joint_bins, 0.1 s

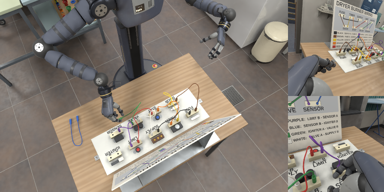R joints 3 75 -32 120 13 -49 120, 492 -368 77, 40 36 -85, 70 -72 2, 8, tips 15 30 124, 15 63 125, 6 44 74, -10 41 66, -22 39 60. L joints -12 33 18 115 93 -73 3, 399 237 140, -16 -79 -59, -96 25 -9, 96, tips 15 12 123, 21 -106 124, 4 -106 125, -13 -107 122, -28 -104 102. Torso joints 762. Camera 941 -442 1131, -42 20 -89, 51 86 -4

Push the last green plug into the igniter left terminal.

133 129 125 129 132 123 115 22 128 128 128 128 128 128 128 128 128 128 128 128 128 128 128 128 128 128 128 128 128 128 255 128 128 128 128 128 128 128 128 128 128 128 128 128 128 128 128
